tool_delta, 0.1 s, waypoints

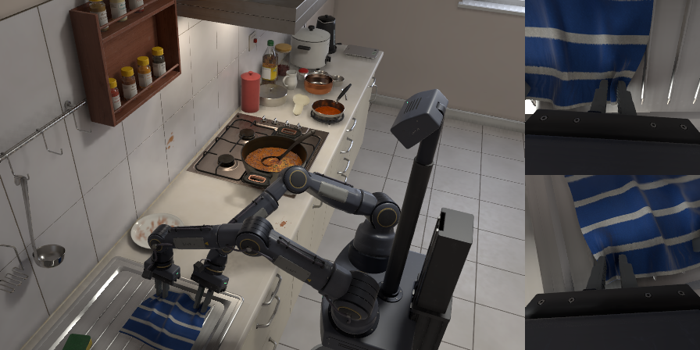R -162 1281 1031, -30 82 -49, -85 0 52, 19. L -294 1283 1086, -7 99 -12, -90 -1 44, 14. Camera 1296, 2 59 81, 100 -3 0

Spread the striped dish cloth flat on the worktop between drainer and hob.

R497500504500500501489 L500500504501500501486
